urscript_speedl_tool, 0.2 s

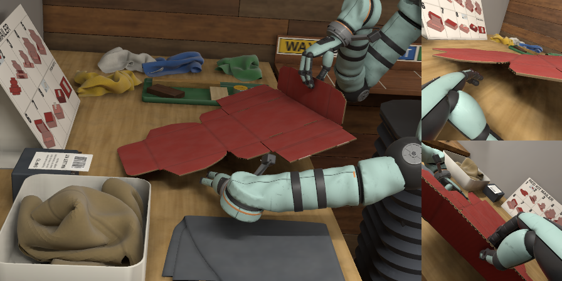R 265 454 1396, -6 98 -20, -96 -11 -27, 0, tips 13 33 103, 16 43 104, 5 42 105. L 106 617 1180, 48 49 72, 84 -5 -53, 81, tips 13 31 89, 18 -110 90, 4 -110 91. Base. Camera 645, 3 40 92, 100 -7 0

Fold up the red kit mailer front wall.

speedl(in_tool([0.000, 0.000, 0.000, 0.00, 0.00, 0.00]), a=5) # right
rq_move(255) # right
set_thumb([0.000, 0.000, 0.000]) # right
set_index([0.000, 0.000, 0.000]) # right
set_middle([0.000, 0.000, 0.000]) # right
speedl(in_tool([0.029, -0.097, 0.073, 0.00, 0.00, 0.00]), a=5) # left
rq_move(0) # left
set_thumb([0.000, 0.000, 0.000]) # left
set_index([0.000, 0.000, 0.000]) # left
set_middle([0.000, 0.000, 0.000]) # left
set_base([0.000, 0.000, 0.00])
